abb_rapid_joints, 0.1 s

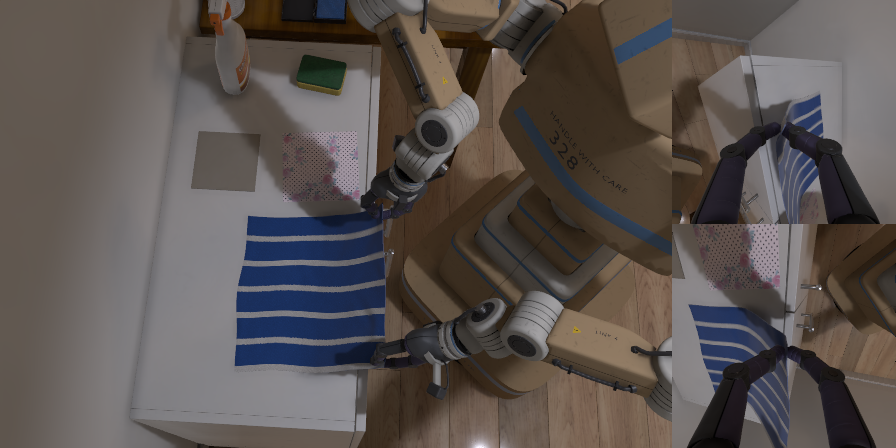R joints 134 21 -120 123 -67 13 50, 380 -216 107, 20 -11 -97, -70 68 -23, 0, tips 0 -6 147, 0 9 148. L joints 107 6 -107 83 -44 -15 -60, 561 -23 106, 56 -40 -72, 46 -58 67, 0, tips 0 3 147, 0 -12 148. Torso joints 400. Camera 755 81 1331, -23 -26 -94, -75 67 0
T_ROB_R: MoveAbsJ [133.8,20.6,-120.1,122.7,-66.5,13.4,49.7], vmax, fine, tool0;
T_ROB_R: g_MoveTo 0.0;
T_ROB_R: Set_thumb [0.0,-6.5,147.5];
T_ROB_R: Set_index [0.0,9.4,148.2];
T_ROB_L: MoveAbsJ [106.6,5.7,-106.7,82.7,-44.2,-14.8,-60.1], vmax, fine, tool0;
T_ROB_L: g_MoveTo 0.0;
T_ROB_L: Set_thumb [0.0,2.8,146.7];
T_ROB_L: Set_index [0.0,-11.7,147.9];
Set_torso [400.3];

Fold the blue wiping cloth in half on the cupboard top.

T_ROB_R: MoveAbsJ [140.8,26.9,-117.3,120.4,-67.1,23.2,43.0], vmax, fine, tool0;
T_ROB_R: Set_thumb [0.0,8.7,139.9];
T_ROB_R: Set_index [0.0,-13.0,137.5];
T_ROB_L: MoveAbsJ [113.7,4.0,-103.7,81.8,-51.4,-10.7,-57.4], vmax, fine, tool0;
T_ROB_L: Set_thumb [0.0,-9.9,140.4];
T_ROB_L: Set_index [0.0,9.4,138.1];
